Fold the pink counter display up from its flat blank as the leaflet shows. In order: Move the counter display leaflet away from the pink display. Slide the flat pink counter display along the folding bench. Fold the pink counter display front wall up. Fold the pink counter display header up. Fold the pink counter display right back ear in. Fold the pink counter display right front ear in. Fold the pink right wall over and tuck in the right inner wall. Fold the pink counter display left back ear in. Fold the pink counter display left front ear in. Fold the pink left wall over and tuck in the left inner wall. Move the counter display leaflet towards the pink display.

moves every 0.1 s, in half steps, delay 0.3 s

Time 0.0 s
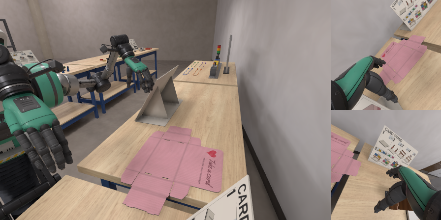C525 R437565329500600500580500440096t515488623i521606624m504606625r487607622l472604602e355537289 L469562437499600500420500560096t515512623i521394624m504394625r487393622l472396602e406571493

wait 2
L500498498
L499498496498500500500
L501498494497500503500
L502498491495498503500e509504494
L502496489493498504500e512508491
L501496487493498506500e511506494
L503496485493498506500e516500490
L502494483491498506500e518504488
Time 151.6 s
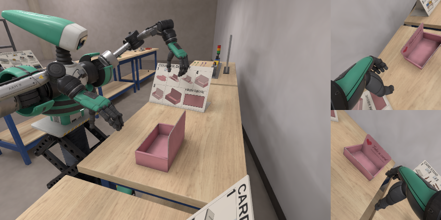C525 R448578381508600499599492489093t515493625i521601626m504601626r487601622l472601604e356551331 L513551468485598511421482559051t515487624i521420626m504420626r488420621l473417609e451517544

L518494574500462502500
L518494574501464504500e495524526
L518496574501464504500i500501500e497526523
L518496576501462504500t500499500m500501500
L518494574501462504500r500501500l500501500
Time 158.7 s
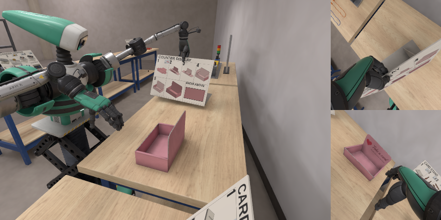C525 R448578381508600499599492489093t515493625i521601626m504601626r487601622l472601604e356552331 L532551555475583450463444426000t516457622i520445625m504444623r488444621l473444609e456527546

L475498458498538500500
L475498458498536500500e483498518
L475498458498536500500t504470483r500501500l500501500e485500516
L475498458498538500500e488502513
L475498460500538500500e492504510
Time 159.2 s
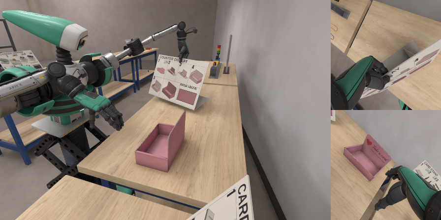C525 R448578381508600499599492489093t515493625i521601626m504601626r487601622l472601604e356552331 L525552547462583460443445440000t516457622i520445625m504444623r488444621l473444609e450528554

L473498459500536500500
L473498459498536502500
L475496458498538502500
L475498458500538500500
L472500457500536500500
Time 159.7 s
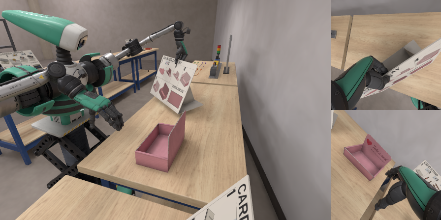C525 R448578381508600499599492489093t515493625i521601626m504601626r487601622l472601604e356552331 L517552535449583477424445465000t516457622i520445625m504444623r488444621l473445609e447529558

L473500459498536500500
L473498459498538500500
L473498459500538500500
L472498457500536502500e501492496
L475500458500536502500e499492496
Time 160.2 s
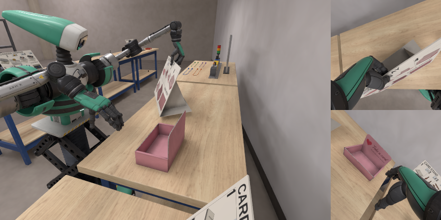C525 R448578381508600499599492489093t515493625i521601626m504601626r487601622l472601604e356552331 L511552525445583494417444491000t516457622i520445625m504444623r488444621l473445609e446530559

L475504462500536500500e500496498
L480514472500528500500
L488522482498514500500
L494528491498504500500
L497532497
